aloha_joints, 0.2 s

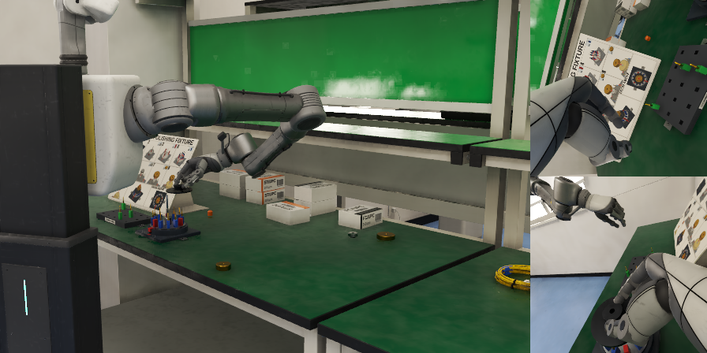R joints 73 62 -101 100 -16 45 134, 468 -83 161, -70 38 -61, 48 88 0, 14, tips 15 28 134, 16 69 135, 7 48 68, -11 47 60. L joints 63 90 -91 137 11 -39 47, 559 301 180, 44 26 -86, -64 76 -9, 10, tips 15 -32 134, 17 -70 135, 7 -47 80, -11 -44 71. Torso joints 675. Base. Camera -1227 -861 515, 94 28 -18, 28 -96 0
[1.100, 1.574, -1.592, 2.394, 0.185, -0.686, 0.824, 0.10, 0.015, -0.032, 0.134, 0.017, -0.070, 0.135, 0.007, -0.047, 0.080, -0.011, -0.044, 0.071, 1.266, 1.081, -1.756, 1.750, -0.274, 0.778, 2.347, 0.14, 0.015, 0.028, 0.134, 0.016, 0.069, 0.135, 0.007, 0.048, 0.068, -0.011, 0.047, 0.060, 0.675, 0.000, 0.000, 0.000]

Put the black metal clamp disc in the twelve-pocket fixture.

[1.099, 1.575, -1.591, 2.395, 0.183, -0.685, 0.825, 0.10, 0.016, -0.032, 0.134, 0.016, -0.070, 0.135, 0.007, -0.047, 0.080, -0.011, -0.044, 0.071, 1.310, 0.974, -1.769, 1.691, -0.296, 0.851, 2.338, 0.00, 0.014, 0.048, 0.128, 0.019, 0.050, 0.129, 0.007, 0.049, 0.068, -0.011, 0.047, 0.061, 0.675, 0.000, 0.000, 0.000]
